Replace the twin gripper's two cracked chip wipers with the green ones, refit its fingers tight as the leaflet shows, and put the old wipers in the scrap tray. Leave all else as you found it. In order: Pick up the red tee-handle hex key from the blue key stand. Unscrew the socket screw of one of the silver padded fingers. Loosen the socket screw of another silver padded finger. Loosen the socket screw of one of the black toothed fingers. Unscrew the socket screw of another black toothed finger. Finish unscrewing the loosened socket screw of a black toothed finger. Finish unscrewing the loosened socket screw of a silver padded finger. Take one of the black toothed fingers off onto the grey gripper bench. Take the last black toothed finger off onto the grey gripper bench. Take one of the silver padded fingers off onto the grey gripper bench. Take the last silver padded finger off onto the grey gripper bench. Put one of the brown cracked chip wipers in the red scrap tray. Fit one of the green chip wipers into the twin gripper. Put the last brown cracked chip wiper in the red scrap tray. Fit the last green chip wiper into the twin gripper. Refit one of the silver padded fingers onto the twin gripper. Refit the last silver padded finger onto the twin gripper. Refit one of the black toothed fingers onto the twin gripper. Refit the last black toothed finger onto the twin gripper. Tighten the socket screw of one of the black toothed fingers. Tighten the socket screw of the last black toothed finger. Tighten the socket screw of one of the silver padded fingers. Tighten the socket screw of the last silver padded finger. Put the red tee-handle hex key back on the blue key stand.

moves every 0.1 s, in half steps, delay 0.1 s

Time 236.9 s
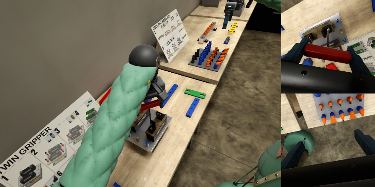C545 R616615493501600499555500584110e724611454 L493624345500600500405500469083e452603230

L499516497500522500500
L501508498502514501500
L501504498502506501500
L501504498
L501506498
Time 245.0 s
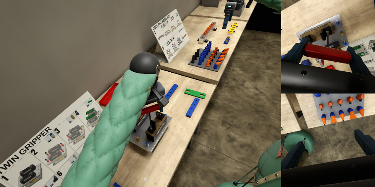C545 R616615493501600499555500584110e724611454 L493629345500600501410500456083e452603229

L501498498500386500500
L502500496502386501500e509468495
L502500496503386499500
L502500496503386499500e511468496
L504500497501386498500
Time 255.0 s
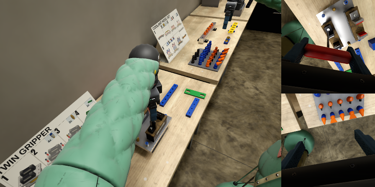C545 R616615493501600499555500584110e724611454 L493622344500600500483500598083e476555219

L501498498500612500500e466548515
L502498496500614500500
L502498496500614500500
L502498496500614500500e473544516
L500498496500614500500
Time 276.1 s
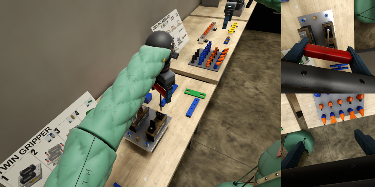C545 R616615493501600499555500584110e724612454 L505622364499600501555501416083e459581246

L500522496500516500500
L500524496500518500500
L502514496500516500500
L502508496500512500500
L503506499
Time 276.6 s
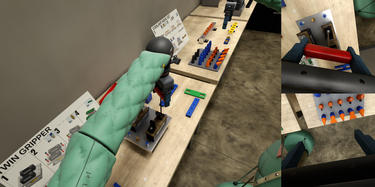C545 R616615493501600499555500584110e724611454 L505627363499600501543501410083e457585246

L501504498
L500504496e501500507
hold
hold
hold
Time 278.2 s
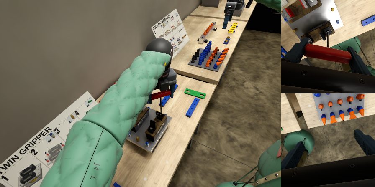C545 R616615493501600499555500584110e724611454 L505628363500600499592500540083e465568243

L500500496500388500500
L500498496500386500500
L501498498500386500500e537448511
L502498496500388500500
L502500496499390502500
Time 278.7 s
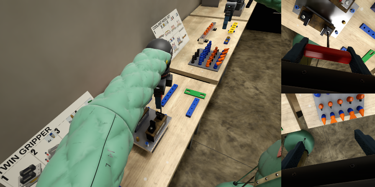C545 R616615493501600499555500584110e724611454 L505628363501600500512500599083e474555241

L500500496500396500500e542450515
L499500497500434500500
L499500497500474500500
hold
hold
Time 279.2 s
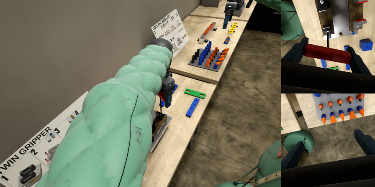C545 R616615493501600499555500584110e724611454 L505628363500600500445500584083e482544241

L500492496500510500500
L497482496499518502500
L489472504499528502500
L475466515500534500500
L459478527500538500500
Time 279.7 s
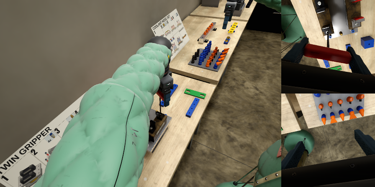C545 R616615493501600499555500584110e724611454 L504626363500600499455501589083e481545241

L444494534500538500500
L438500537502538501500
L438500537502538501500
L449498533502538501500e479530541
L459496527501544503500
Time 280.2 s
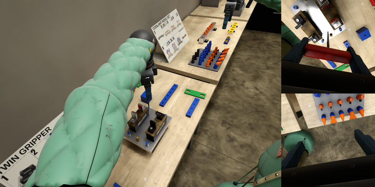C545 R616615493501600499555500584110e724611454 L490623372501600499487501599083e475554247

L478496514501566503500
L491496505500590500500
L499496497500602500500e473548516
L500496496500602500500
L502496496500606500500
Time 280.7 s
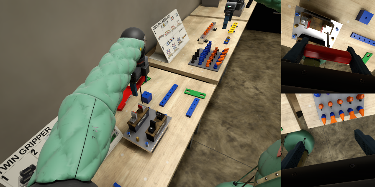C545 R616615493501600499555500584110e724611454 L484623377500600499551501586083e469563251

L502496496500604500500e475544515
L502498496500606500500
L502496496500604500500e481540517
L502498496500606500500
L502498496500606500500
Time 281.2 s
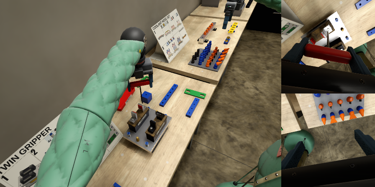C545 R616615493501600499555500584110e724612454 L484623377499600500600501509083e463573252

L502498496500604500500e483540518
L501498498500602500500
L502498496500604500500e487536518
L500498496500602500500
L500496496500604500500
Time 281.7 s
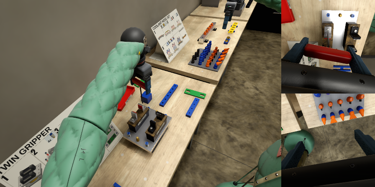C545 R616615493501600499555500584110e724612454 L484623377499600501565501424083e459583253

L499498497500604500500e489534519
L499498497500604500500
L501498498500606500500
L502496496500604500500e492534523
L502496496499606502500
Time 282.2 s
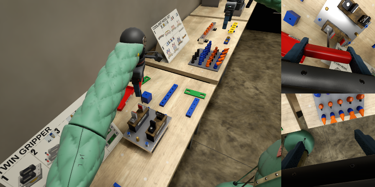C545 R616615493501600499555500584110e724612454 L484623377500600501476501403083e456592255

L501496498499604502500e493528519
L501498498500600500500
L501496498500564500500
L502498496500524500500
hold
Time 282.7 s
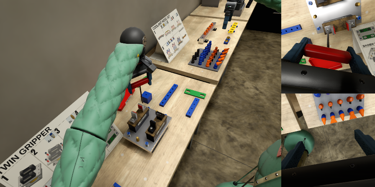C545 R616615493501600499555500584110e724612454 L484623377500600501412501453083e454598257

hold
L499508497
L498518499500502500500
L499520497
L502516496500502500500
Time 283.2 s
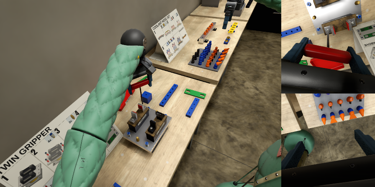C545 R616615493501600499555500584110e724612454 L484625377500600501411501455083e453600257

L502510496
L502506496
L502504496
L502504496
hold
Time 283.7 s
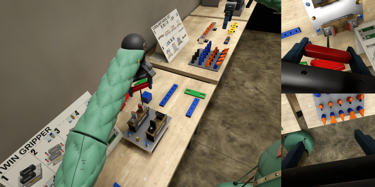C545 R616615493501600499555500584110e724612454 L484628377500600501410501456083e453602257

hold
hold
L502500496
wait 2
L501498498
L501498498500494500500
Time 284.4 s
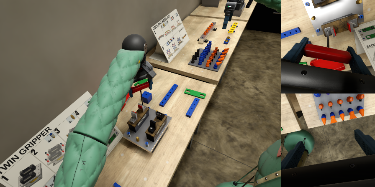C545 R616615493501600499555500584110e724612454 L485629377500600501410500456083e453602257

L501498498500456500500e504488506
L502498496501416498500
L500498496501396498500
L499498497500390500500e508474502
L501498498500392500500
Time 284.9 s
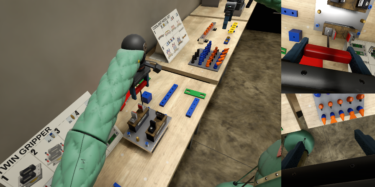C545 R616615493501600499555500584110e724612454 L484629377500600501451501413083e454598256

L502498496500390500500
L502498496502390501500e509472500
L500496496500390500500
L499496497500390500500
L501496498500392500500e511470505
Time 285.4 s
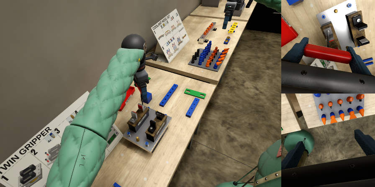C545 R616615493501600499555500584110e724612454 L484629377500600501546501411083e456590254

L501496498499390502500
L499496497501392503500e514466504
L499496497502392501500
L499498497502394501500e515466505
L499498497499392502500
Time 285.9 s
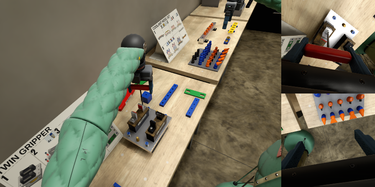C545 R616615493501600499555500584110e724612454 L484629377500600500599500490083e459581252

L501498498499390502500
L501498498499390502500e518462509
L502498496499390502500
L500496496500392500500
L500496496500392500500e524460509
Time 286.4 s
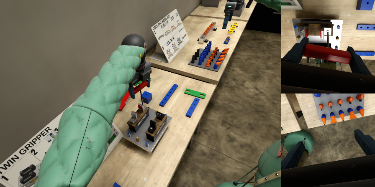C545 R616615493501600499555500584110e724612454 L484629377500600499562501578083e464571252

L501496498500394500500
L501496498499392502500
L501496498499390502500e530456516
L502496496502390501500
L502496496502390501500
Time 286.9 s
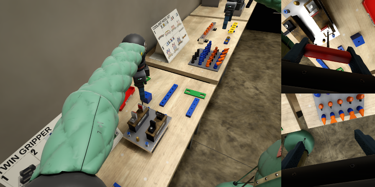C545 R616615493501600499555500584110e724612454 L484629377500600499470501595083e471559251

L500496496500398500500e532456517
L500492496500444500500
L500484496500492500500
L500468496500522500500
L503458495500540500500
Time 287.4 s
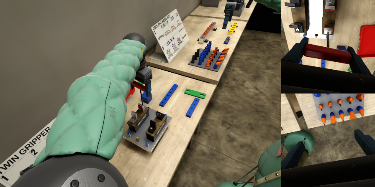C545 R616615493501600499555500584110e724612454 L484627377501600500427501568083e477550251

L503468495500570500500
L501486498500598500500
L500498500500612500500e465554514
L500500500500614500500
L502498496500614500500
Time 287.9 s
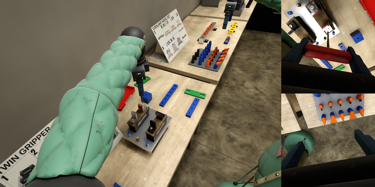C545 R616615493501600499555500584110e724611454 L484622377500600499495501600083e472558251

L502498496500614500500e471550515
L502498496500614500500
L502498496502612501500
L501500498500612500500e477546516
L499500497500612500500
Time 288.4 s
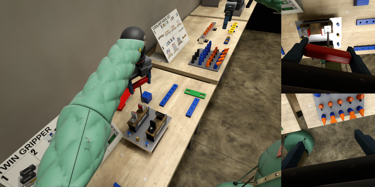C545 R616615493501600499555500584110e724612454 L484622377499600500583501555083e464571251

L501498498500614500500
L499498497500616500500e481544517
L500496496500612500500
L502496496500610500500
L504496497500616500500e486540520
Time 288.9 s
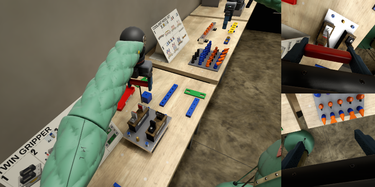C545 R616615493501600499555500584110e724612454 L484622377499600500590501456083e459581253

L504498497500612500500
L502498496500614500500
L500498496500612500500e489538519
L500498496500614500500
L502498496500612500500e491534520
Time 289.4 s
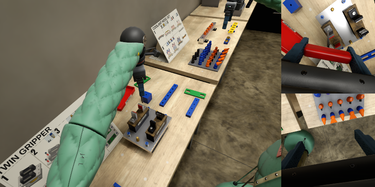C545 R616615493501600499555500584110e724612454 L484622377500600501508501400083e456591255

L501498498500614500500
L499496497499614502500
L499498497500612500500e494532522
L501498498500606500500
L501496498500566500500
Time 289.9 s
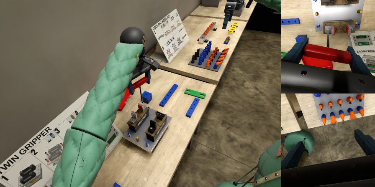C545 R616615493501600499555500584110e724612454 L484623377501600501419501441083e454599258

L502496496500526500500
L500496496500504500500
hold
L502500496502502501500
L502510496502510501500e504488502
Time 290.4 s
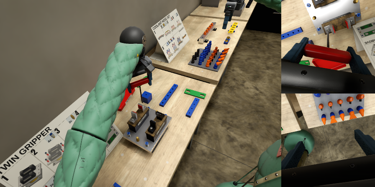C545 R616615493501600499555500584110e724612454 L484622377501600501409501459083e453601258

L502520496500520500500e505480498
L502518496500524500500e503490504
L501514498500522500500
L501510498500514500500
L499508497
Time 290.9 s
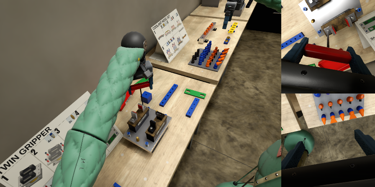C545 R616615493501600499555500584110e724612454 L485627377501600501403501475083e454599257

L500504496
L501502494
L501502494
hold
hold
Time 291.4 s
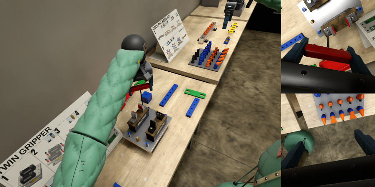C545 R616615493501600499555500584110e724612454 L484629377500600501403501476083e453600256

L499500497
hold
L501500498
hold
hold
hold
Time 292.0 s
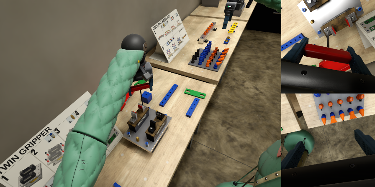C545 R616615493501600499555500584110e724612454 L484629377501600501403501476083e453600257

hold
L501498498500494500500
L501498498500454500500
L501498498502412501500e506480505
L501498498502390501500
L501498498502388501500e508472502
L501498498500388500500
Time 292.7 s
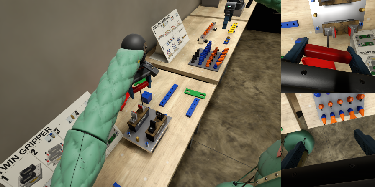C545 R616615493501600499555500584110e724612454 L484629377500600501428501431083e454596256

L501498498502386501500e510470502
L501498498502384501500
L502498496502386501500e511470501
L501498498502388501500
L501498498502386501500e512470503
